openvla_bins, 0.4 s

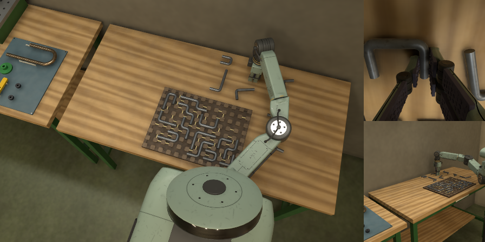R 356 -218 1508, 4 39 92, -29 89 -36, 13. Base. Camera 1332, -3 -39 -92

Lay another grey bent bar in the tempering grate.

127 125 121 128 128 128 1 128 128 128
